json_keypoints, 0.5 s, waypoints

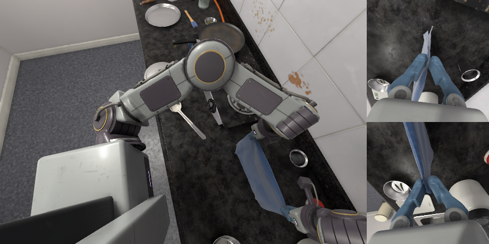R 465 -115 230, -1 0 -100, 100 2 -1, 2. L 460 133 231, -1 0 -100, 100 2 -1, 2. Base. Camera 173 54 739, 8 35 -93, 97 -23 0
{"right": {"points": [465.6, -115.4, 349.7, 453.9, -115.6, 229.8, 476.1, -115.2, 229.7]}, "left": {"points": [460.8, 132.9, 351.3, 471.2, 133.1, 231.2, 449.1, 132.7, 231.3]}, "base": [0.0, 0.0, 0.000]}

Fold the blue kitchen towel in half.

{"right": {"points": [475.4, -115.0, 347.1, 465.6, -115.2, 227.1, 485.6, -114.8, 227.2]}, "left": {"points": [470.4, 133.4, 348.3, 481.6, 133.7, 228.3, 459.4, 133.3, 228.3]}, "base": [-0.1, 0.1, 0.000]}
